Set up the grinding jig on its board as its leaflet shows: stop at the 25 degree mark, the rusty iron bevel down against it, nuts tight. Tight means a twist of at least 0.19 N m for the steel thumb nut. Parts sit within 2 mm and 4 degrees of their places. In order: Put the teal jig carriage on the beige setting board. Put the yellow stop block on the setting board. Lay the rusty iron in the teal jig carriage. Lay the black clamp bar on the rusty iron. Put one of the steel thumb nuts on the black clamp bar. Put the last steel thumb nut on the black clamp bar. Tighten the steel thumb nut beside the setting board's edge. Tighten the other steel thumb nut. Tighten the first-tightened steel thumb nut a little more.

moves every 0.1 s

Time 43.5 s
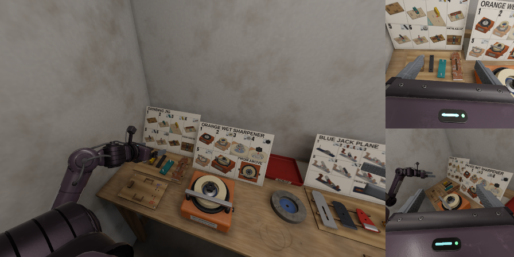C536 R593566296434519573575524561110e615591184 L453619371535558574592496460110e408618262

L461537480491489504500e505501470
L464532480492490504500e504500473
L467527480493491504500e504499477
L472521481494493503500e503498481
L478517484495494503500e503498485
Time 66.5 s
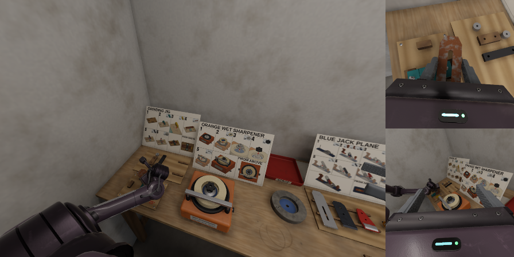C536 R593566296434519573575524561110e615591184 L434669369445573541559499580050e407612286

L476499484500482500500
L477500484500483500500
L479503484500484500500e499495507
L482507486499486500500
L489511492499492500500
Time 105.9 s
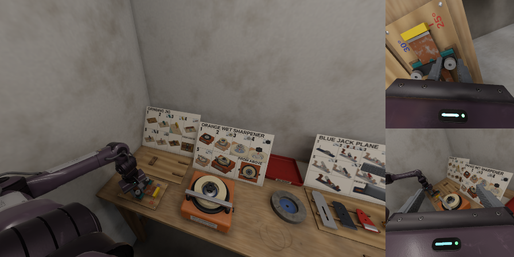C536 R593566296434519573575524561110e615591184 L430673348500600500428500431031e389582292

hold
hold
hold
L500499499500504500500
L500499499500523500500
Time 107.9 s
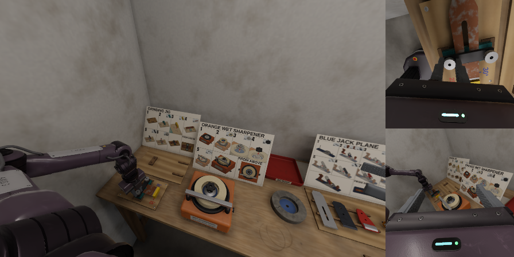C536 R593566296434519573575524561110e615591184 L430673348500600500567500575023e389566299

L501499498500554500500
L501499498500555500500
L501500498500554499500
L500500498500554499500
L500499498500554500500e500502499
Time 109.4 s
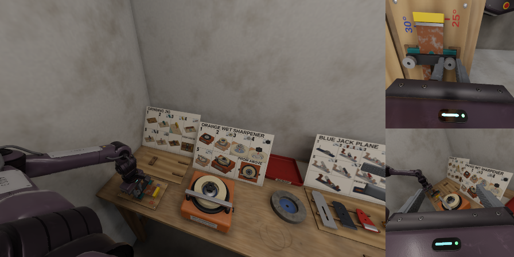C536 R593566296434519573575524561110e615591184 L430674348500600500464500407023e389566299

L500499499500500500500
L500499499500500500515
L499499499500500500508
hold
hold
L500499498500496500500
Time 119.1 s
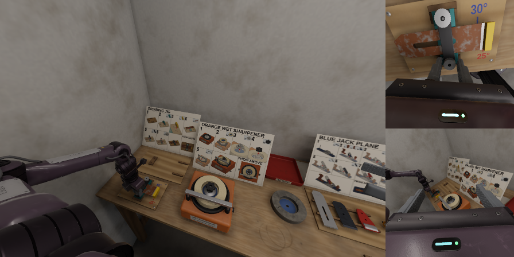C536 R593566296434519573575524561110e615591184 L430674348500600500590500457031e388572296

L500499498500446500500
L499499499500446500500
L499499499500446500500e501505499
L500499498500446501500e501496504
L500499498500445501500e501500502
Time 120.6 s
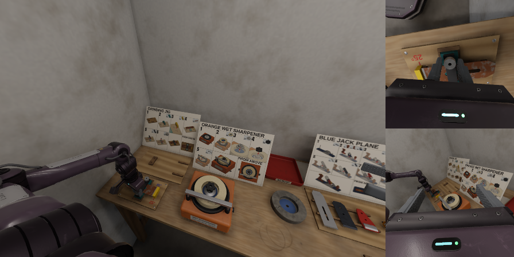C536 R593566296434519573575524561110e615591184 L430674349500600500410500544031e389577294

L500499499500446500500e500499501
L500499498500446500500e500497502
L500499498500446500500
L500498499500446500500
L500499499500449500500
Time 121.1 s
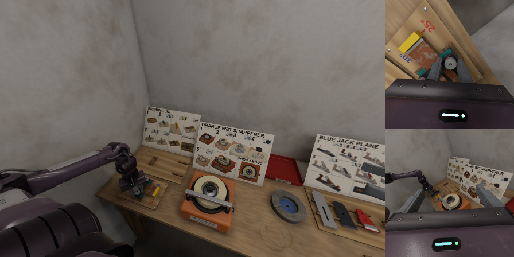C536 R593566296434519573575524561110e615591184 L430674349500600500416500446031e389580293

L499499498500469500500
L499499498501490500500
L500499499
L500500499500500500500
hold
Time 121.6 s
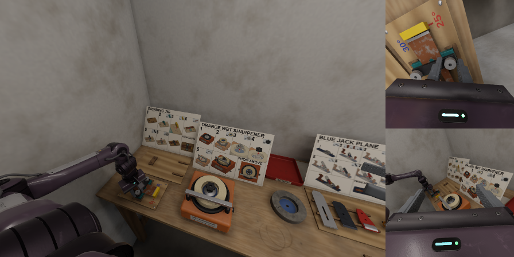C536 R593566296434519573575524561110e615591184 L430674349500600500428500431031e389583291

hold
L500499499500500500469
hold
hold
hold
hold
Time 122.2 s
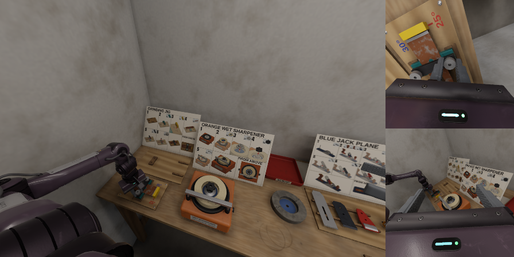C536 R593566296434519573575524561110e615591184 L430674348500600500428500431024e389583291

hold
L500498499500504500500
L500499499500523500500e498489505
L500499499501544500500
L500499499500553500500
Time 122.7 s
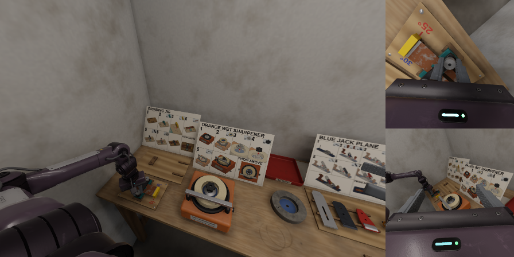C536 R593566296434519573575524561110e615591184 L430674349500600500405500470024e389579293

L500499499500554500500
L499499499500554500500
L499499499500554500500e500480509
L500499499500554500500
L500499499500554500500
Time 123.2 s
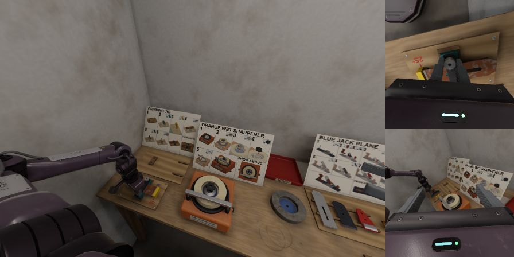C536 R593566296434519573575524561110e615591184 L430674349500600500426500567024e389570298

L499499499500554500500
L499498499500554500500
L499499499500554500500
L500499499500555500500
L500499499500555500500
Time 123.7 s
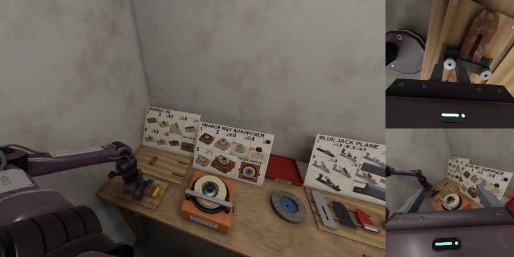C536 R593566296434519573575524561110e615591184 L430674349500600500521500598024e390566300

L500499499500554499500
L499498499500554499500
L499498499500554500500
L500499499501554500500
L500499499501554500500
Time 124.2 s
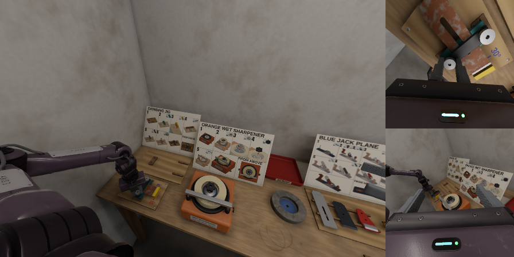C536 R593566296434519573575524561110e615591184 L430674348500600500595500532024e390565300

L500499499500555500500
L500499499500555500500
L500499499500554500500
L500498499500554500500
L500498499500554500500
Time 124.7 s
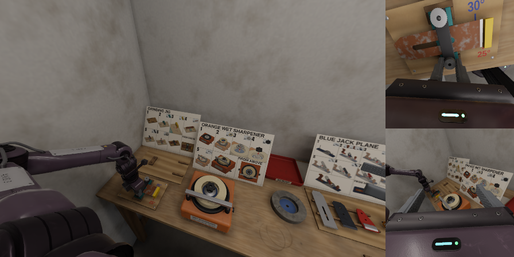C536 R593566296434519573575524561110e615591184 L430674348500600500575500434024e390564301

L500499499500554500500e500503498
L500499499500554499500
L500499499500555499500
L500499499500555500500
L500498499500550500500
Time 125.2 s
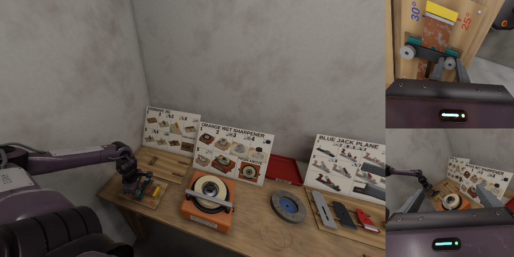C536 R593566296434519573575524561110e615591184 L430674349500600500481500402024e390565301

L500498499500531500500
hold
hold
L500499499500500499500
hold
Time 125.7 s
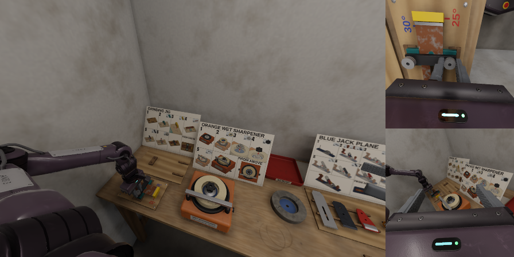C536 R593566296434519573575524561110e615591184 L430674348500600500464500407024e390565300

hold
L500498499500500500515
L500498499500500500509
hold
hold
L499499498
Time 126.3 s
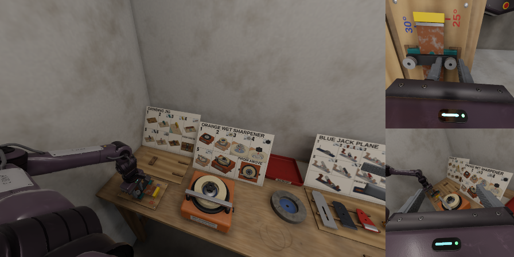C536 R593566296434519573575524561110e615591184 L430674349500600500464500407033e390565300

hold
L499498498
L500490500500499500500e498501497
L501483503501497500500e498503496
L504488511500492500500
L507495520500486500500
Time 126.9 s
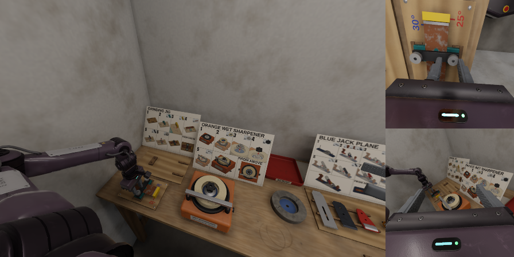C536 R593566296434519573575524562110e615591184 L431670351501600500470500405033e390564301

L508497527500483501500
L509499528500482500500e536464540
L509499527500483500500e533476531
L508500522500485500500e529486524
L505506513501490499500e523494518
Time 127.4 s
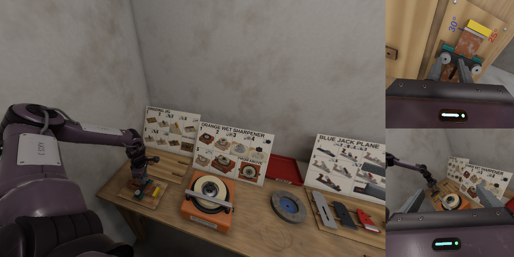C536 R593566296434519573575524561110e614591183 L435669366499600500501500400033e407548319

L502511505501492499500e519497514
L500508500500477500500e513498509
L499502499500459500500e508498505
L500499499501451500500
L500498499501449500500e501501501
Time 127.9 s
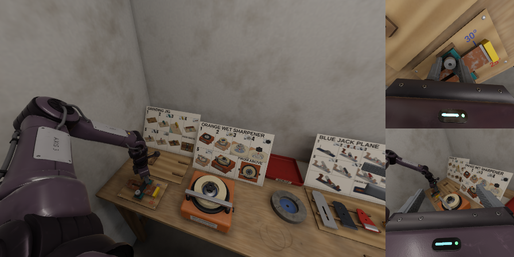C536 R593566296434519573575524561110e614591183 L436673368500600500554500416033e411547322

L499499498500449500500e505497503
L500499499500449500500e505498503
L500500499500449500500
L499499499500449500500e501502501
L499499499500449500500e505497503
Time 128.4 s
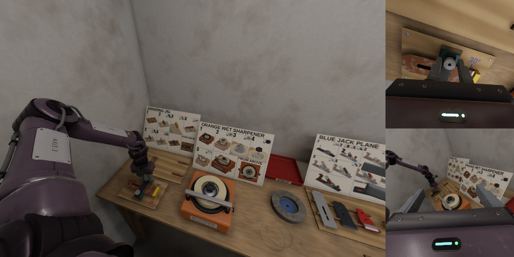C536 R593566296434519573575524561110e615591183 L436673367500600500600500499033e412547323

L500498499500449500500
L500499498500449500500e501501501
L500499499500449500500e505498503
L500499499500449500500e505498503
L500499499500449500500e503500502
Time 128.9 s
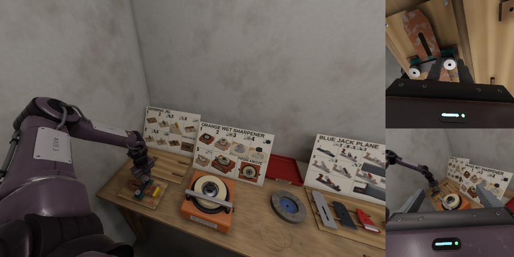C536 R593566296434519573575524561110e615591183 L436673368500600500557500582033e412547323

L500499499500449500500e503500502
L499499499500448500500e501501501
L499499498500448500500e501502501
L499499498500449500500e503501502
L500499499500449500500e503500502
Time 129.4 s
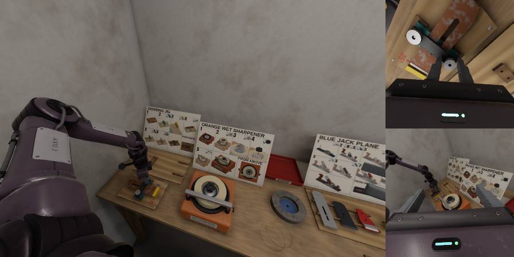C536 R593566296434519573575524561110e615591183 L436673367500600500463500593033e412547323

L500499499500449500500e504501503
L500499499500449500500e504501503
L500499499500449500500e503500502
L500499499500449500500e501501501
L500499499500453500500
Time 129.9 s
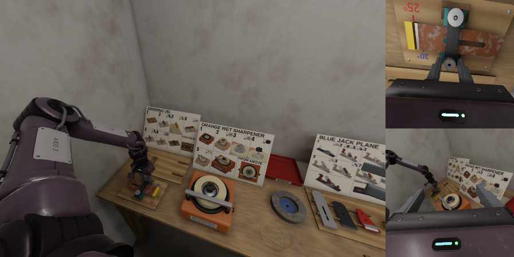C536 R593566296434519573575524561110e614591183 L436673368500600500402500520033e412547323

L499499499500471500500
L499499498500490500500
hold
hold
hold
hold
